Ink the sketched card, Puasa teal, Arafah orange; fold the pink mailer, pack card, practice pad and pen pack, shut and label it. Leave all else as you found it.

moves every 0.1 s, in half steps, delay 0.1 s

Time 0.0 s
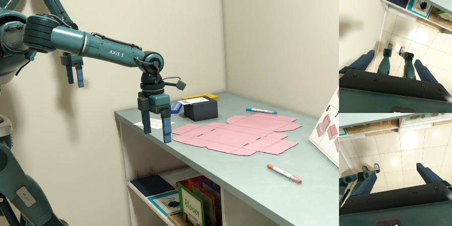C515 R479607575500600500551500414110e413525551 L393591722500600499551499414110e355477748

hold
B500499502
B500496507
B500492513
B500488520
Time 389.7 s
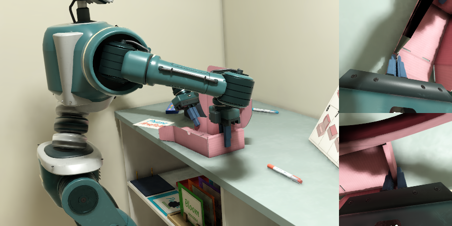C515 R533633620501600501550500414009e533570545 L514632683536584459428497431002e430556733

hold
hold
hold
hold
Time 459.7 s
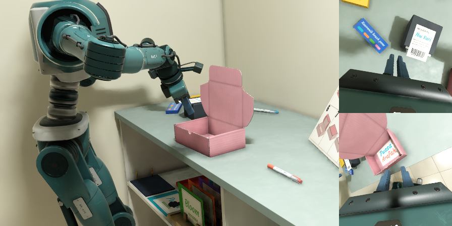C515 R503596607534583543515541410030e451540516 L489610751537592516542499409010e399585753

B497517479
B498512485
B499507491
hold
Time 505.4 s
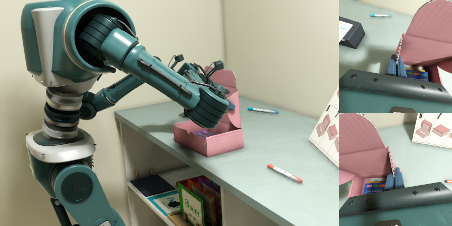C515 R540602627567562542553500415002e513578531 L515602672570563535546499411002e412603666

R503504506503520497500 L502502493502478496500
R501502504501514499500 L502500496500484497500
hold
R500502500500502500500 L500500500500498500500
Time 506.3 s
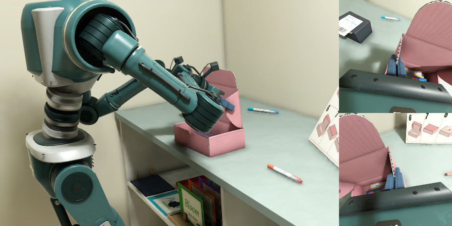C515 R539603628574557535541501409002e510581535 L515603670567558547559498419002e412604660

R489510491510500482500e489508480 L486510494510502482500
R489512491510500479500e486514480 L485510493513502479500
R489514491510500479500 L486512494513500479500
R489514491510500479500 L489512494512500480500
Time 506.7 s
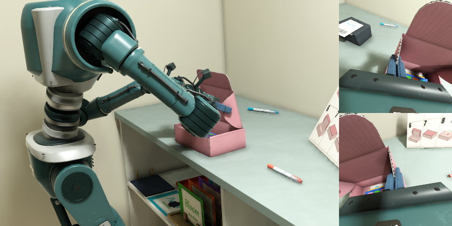C515 R537604626581543540543503410002e507584530 L512605668575543550557497418002e401605660

R489514491510500479500 L487512495513500479500
R490516493512500478500 L489514497513500479500
R490516493512500478500 L489514497513500479500
R490516493510500479500 L490514496512500480500
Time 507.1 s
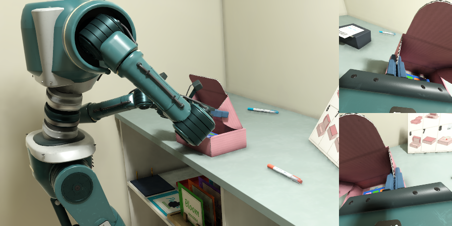C515 R534607625587524544544504410002e503587527 L509608667581525553555496417002e393605659

R492514491510500482500 L490514496510500482500
R493514493509500483500 L492512497510500485500
R496510496507500487500 L493510498507500487500
R497506497
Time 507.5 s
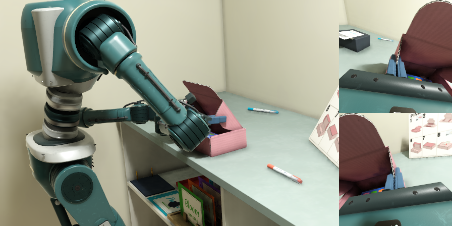C515 R532610623588508546546504411002e500589527 L507610666584509553554495416002e390605658

hold
hold
R501502499500502500516
hold
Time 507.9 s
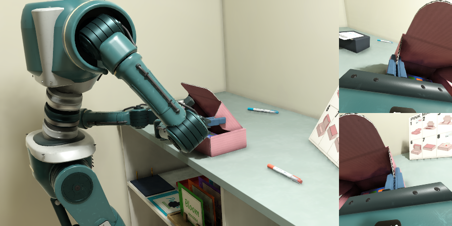C515 R532611623589506546546504411005e500590527 L507611666584507554554495416002e390605658

hold
hold
R497498500e506496500
R489496494
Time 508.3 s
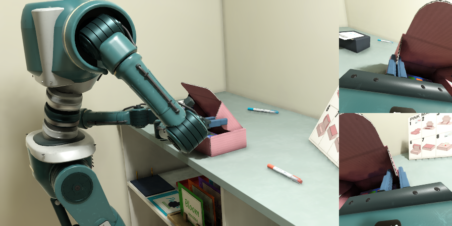C515 R532611623589507546545504411018e500590527 L507611666584508554554495416002e390605658

R480496488
R467496479
R457494475500498503482
R460490475497498508500
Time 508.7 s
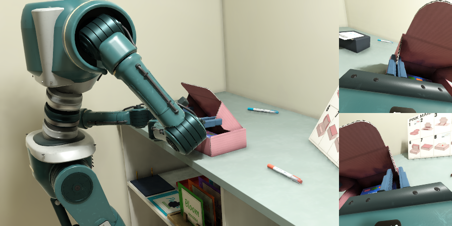C515 R525610619588508546546505411013e498590523 L507611666584508554554495416002e390605658

R471484478495496515500e505488473
R490480484492494524500e519476474
R507476490492492530500
R513474496491492531500
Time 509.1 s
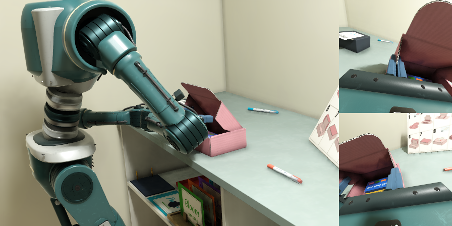C515 R522605615584524549549508413000e501586517 L507611666584508554554495416002e390605658

R514476498489490532500
R514476498491490534500
R513476499492492532500
R513476499491492531500
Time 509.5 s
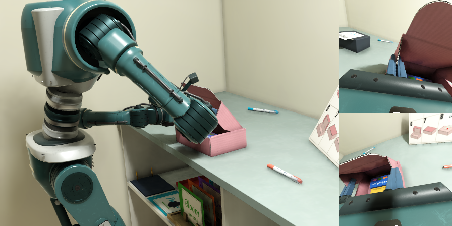C515 R525601614573545552552514415000e505580514 L507611666584508554554495416002e390605658

R513474496489490532500e536452491
R511474495491490534500e536448491
R510474496491492534500e530452494
R509474497489490532500
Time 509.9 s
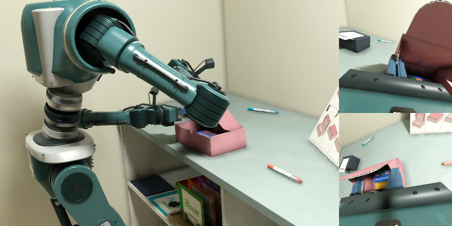C515 R528594614554566552553521418000e514568512 L507611666584508554554495416002e390605658

R509476495489490532500
R509476495491492534500
R507476496491492534500
R506474500491490534500
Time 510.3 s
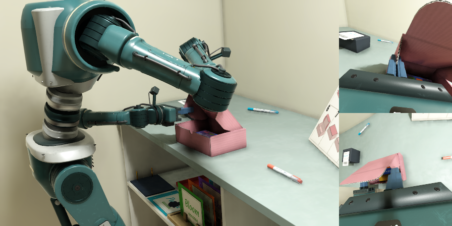C515 R530589613532581550552529420000e518560512 L507611666584508554554495416002e390605658

R500474506489490532500
R493476515489490532500
R485480525491492534500
R475486543491492531500
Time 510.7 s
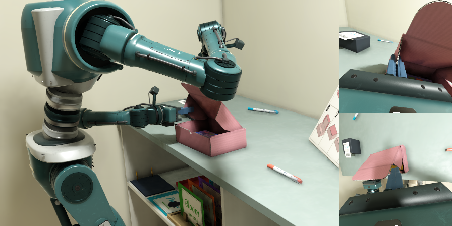C515 R529584616507589545550536421000e522556519 L507611666584508554554495416002e390605658

R465494561491492528500
R459500573492492527500
R460502571492494524500
R466504557494494520500
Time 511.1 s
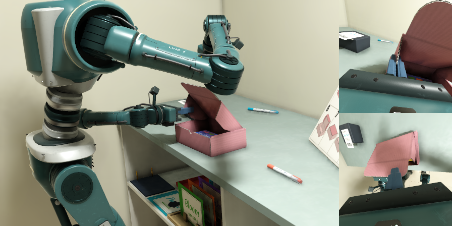C515 R521583631486591539547541422000e525557538 L507611666584508554554495416002e390605658

R476502539497496514500
R488502520498498507500
hold
hold
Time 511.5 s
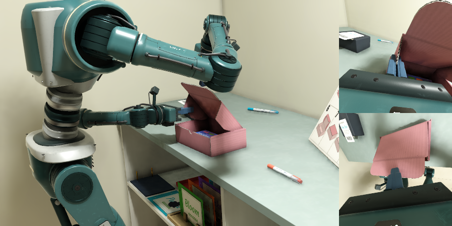C515 R517583636479591536546542422000e525558545 L507611666584508554554495416002e390605658

hold
R494504497
R489510494
R485514493
R483514491
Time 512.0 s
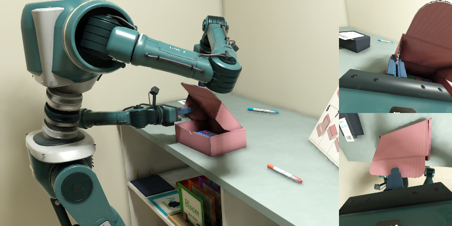C515 R516585635479591537546542422000e524559543 L507611666584507554554495416002e390605658

R483518491
R485522490e498506486 L500500500
R485528490
R486530491
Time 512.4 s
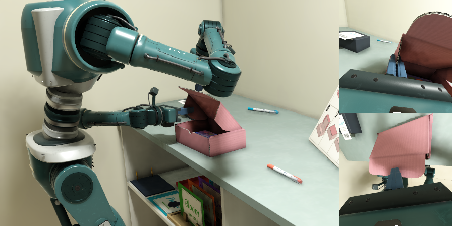C515 R513588634479590537546543422000e524561540 L507611666584506553554495416002e389605658

R490530493
R494526494
R496518496
hold
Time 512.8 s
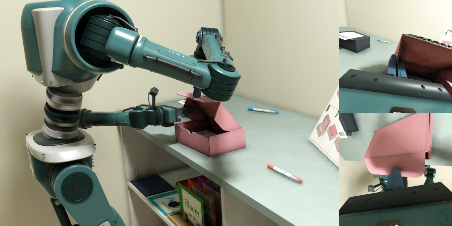C515 R511593633479590537546543422000e523563539 L507611666584506553554495416002e389605658

hold
R497506497
hold
R497510497
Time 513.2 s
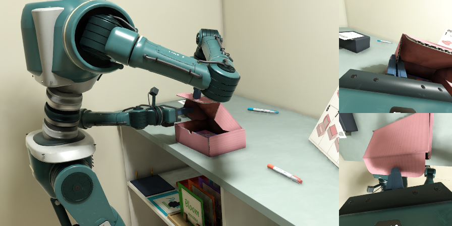C515 R511593633479590537546543422000e523563539 L507611666584506553554495416002e390605658

R497516497
R497522497
R500526497
R501530499
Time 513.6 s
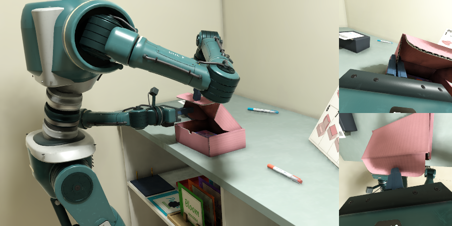C515 R511595633480590538546543422000e522564538 L507611666584506553554495416002e390605658

R501530499
R501528499
R503528500
R504524502
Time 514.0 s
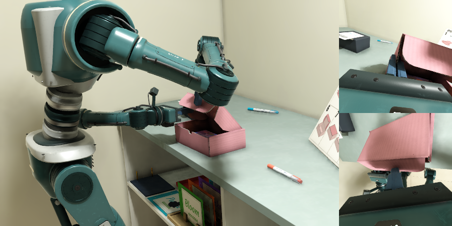C515 R512600633479590538546543422000e521566538 L507611666584506553554495416002e390605658

R503520503
hold
hold
hold
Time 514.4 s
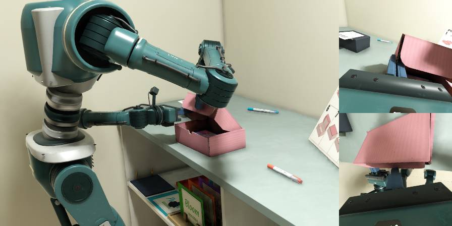C515 R512602633479590537546543422000e521566539 L507611666584507553554495416002e390605658

R501488499
R503470497
R510446504
R517438512
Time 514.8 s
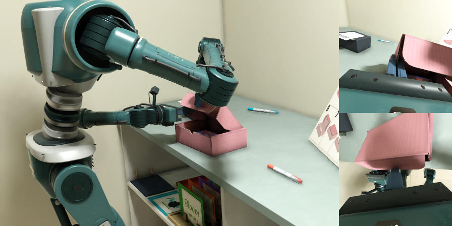C515 R512599633479591537546542422000e522565539 L507610666583508555555496417002e390605658

R536458524
R557490534
R566512540
R561528538
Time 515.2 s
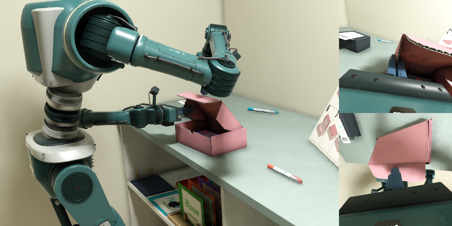C515 R522591639479591536546542422000e524560547 L507611666584508554554496416002e390605658

R553546530
R543560522
R532568516
R522564512
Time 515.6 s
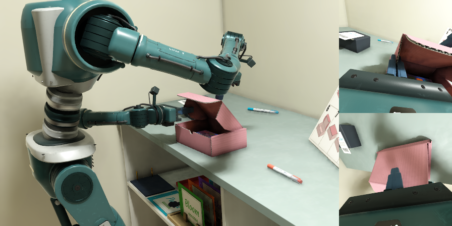C515 R533602645478591536546542422000e522562554 L507611666584508554554496416002e390605658

R511544506e494508506
R501524501
R499510499
hold
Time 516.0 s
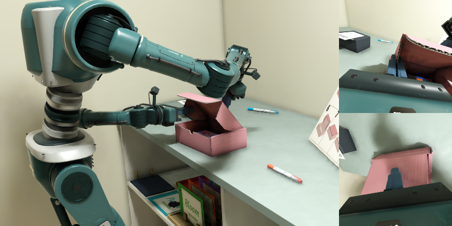C515 R535610646479591537546542422000e521564555 L507611666584508554554496416002e390605658

hold
R499504499 L500500500500500500516
R496506498 L499500499
R496508498 L490498493
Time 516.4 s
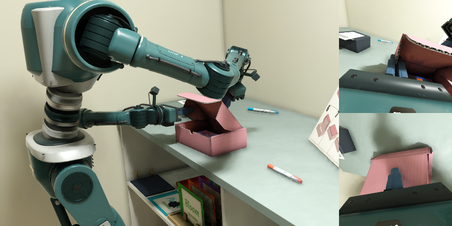C515 R534610646479591537546542422000e521564554 L507611666584508554554496416014e390605658

R496510498 L479498487
R494510497 L466498482e472496502
L459496481e469494505
L473498487e484494515
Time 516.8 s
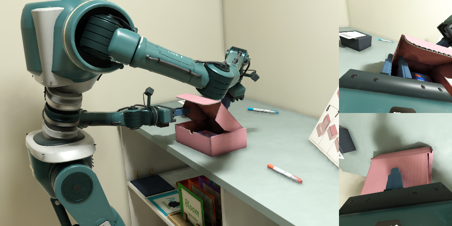C515 R534611645479590537546543422000e521564554 L500610662584508554554496416018e384604658

Le506494530
L499500501499500499482e515494536
R496508498 L482496492496500501500e495492524
R496510498 L464492485494502506500e472492508
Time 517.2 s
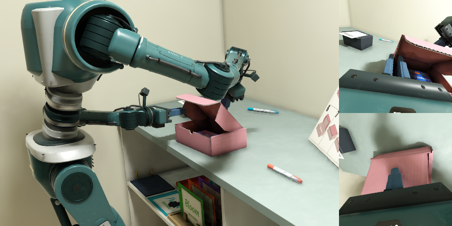C515 R534611645479590537546543422000e521565554 L497610661584509554554494416004e385602664

L461490493487504510500e456488500
R497510497 L467488509480506514500e459484509
R497510497 L474486516477506516500
R497512497 L477486516477508516500
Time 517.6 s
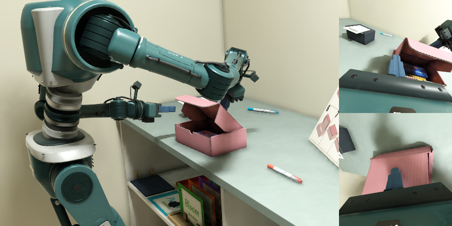C515 R533611645479590537546543422000e520565553 L490607662584524548552488415000e376599667

R497514497 L480484511477508516500
R497514497 L483484505477508516500
R499516499 L489484497477506516500
R497518497 L496484487477506516500
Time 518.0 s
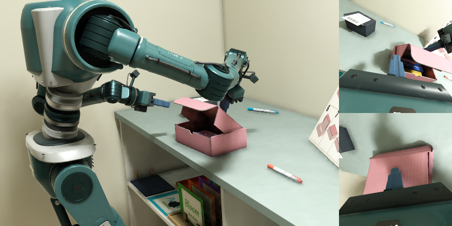C515 R533612645479590537546543422000e520565553 L486604663583542537548479415000e374595674

R497516497 L505484476477508519500
R497514497 L509484466477508519500
L517484459477508516500e560520496
L522486454477508516500e568522488
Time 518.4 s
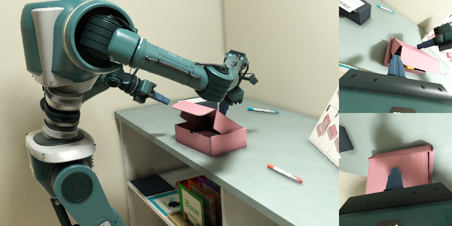C515 R532613645479590537546543422000e520566553 L488600656578558524547471416000e384598674

R500510500 L528494448478506515500e573524472
L533500441484506512500
L537506440488504508500
L538510442491502505500
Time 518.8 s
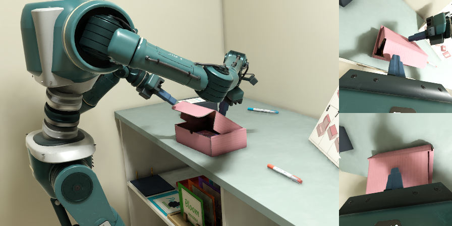C515 R532614645479590537546543422000e520566553 L494600643573567512546465419000e399603666

L537510443491502505500
L535510441491502505500
L528508451493502504500
L519506465496502504500e527500482
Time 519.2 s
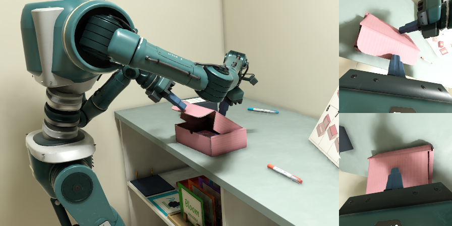C515 R532614645479590537546543422000e520566553 L502602631571570508547462420000e409605656

L510504482e516498493
hold
hold
hold
hold
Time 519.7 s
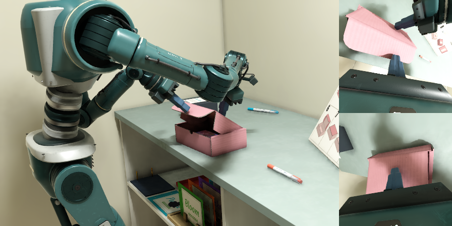C515 R532614645479590537546543422000e520566553 L503602629570571507546462420000e411605656

hold
L503502503
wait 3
L507498502
L513498502
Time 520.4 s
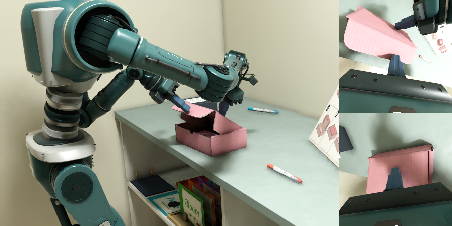C515 R532614645479590537546543422000e520566553 L503602629570571507546462420000e412605656

L510508502
L504520502
R500510500 L504532504
L507536507
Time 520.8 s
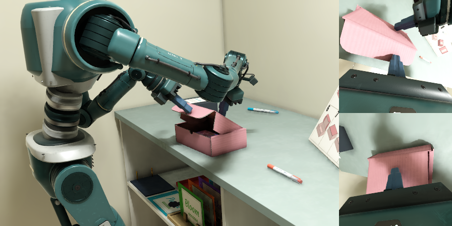C515 R532614645479590537546543422000e520566553 L505605629570571507546462420000e410605656

R500510500 L510532507
L513528507
R500508500 L513524507
R500508500 L511522506
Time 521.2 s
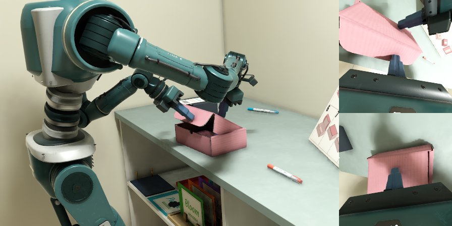C515 R532614645479591537546542422000e520566553 L507611631570571507546462420000e408605657

L511518506
L511516506
L511512506
R499506499 L508508506
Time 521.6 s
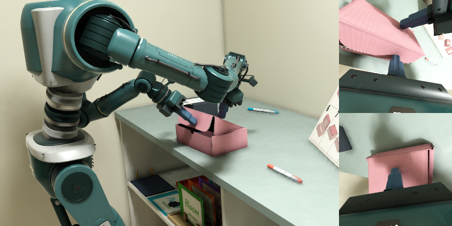C515 R532615644479591537546542422000e520566553 L509615632570571506546462420000e408605657

hold
hold
hold
R497504500 L506500503
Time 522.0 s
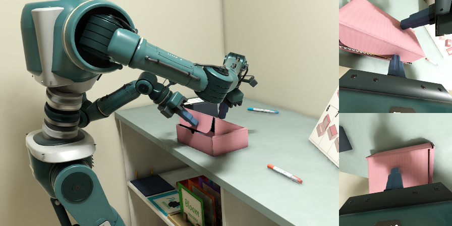C515 R532615644479591537546542422000e520567552 L509615632570571506546462420000e408605657

L508500506
R497506500 L508502506
R496508498 L507504504
R496510498 L506508503
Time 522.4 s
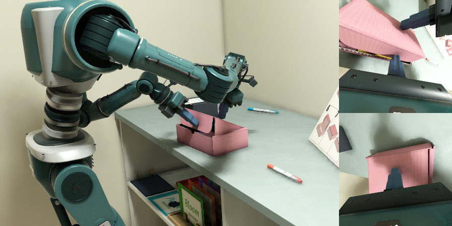C515 R532615644479591537546542422000e520567552 L510616632570571506546462420000e409605657

R494512497 L504512504
R494512497 L503514503
R494512497 L501512501
L501506501
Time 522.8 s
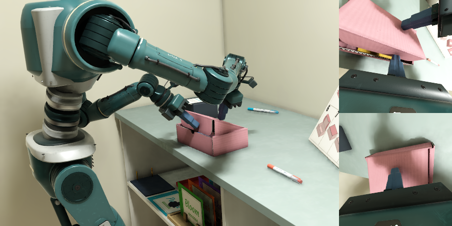C515 R532616644480591537546543422000e519567552 L510618632570572506546462420000e408605658

R496508498
hold
hold
R496508498 L499500499
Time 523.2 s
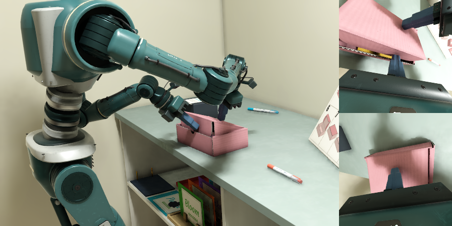C515 R532616644480591537546542422000e519567552 L510619632570571506546462420000e407605657

R494508497 L494500497e496500504
R494510497 L490498493e493500504
R493510496 L487496493e490502501
R493514496 L480494491
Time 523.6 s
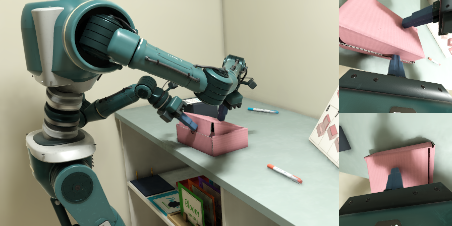C515 R531617644480590537546543422000e519568551 L508619631570571507547462420000e406605658

R493518496 L476488492
R493520496 L475480499
R494520497 L476476506
R494516497 L478472512
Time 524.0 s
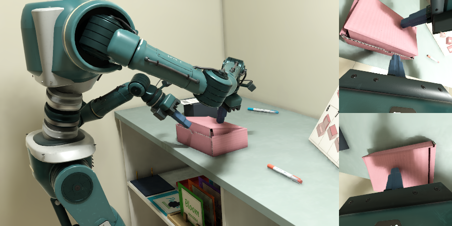C515 R530619643479590537546543422000e519569551 L502615631570571507546462420000e403606658

R494516497 L480472516
R497514497 L485480517
R497512497 L491488514
L497492508
